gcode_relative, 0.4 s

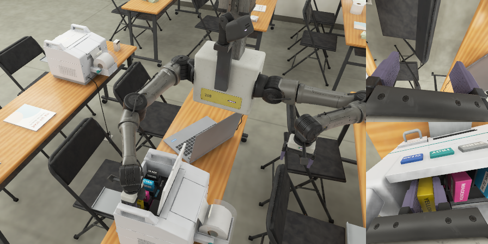R 698 -149 964, -1 -1 -100, -100 -9 1, 24. L 332 398 1103, 0 0 -100, 0 -100 0, 94. Base. Camera 1281 293 2009, -70 -29 -65, -40 92 2

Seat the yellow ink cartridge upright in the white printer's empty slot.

T1 G91 G1 X-0.5 Y-0.9 Z-11.5 A0.0 B0.0 C0.0 S0.4
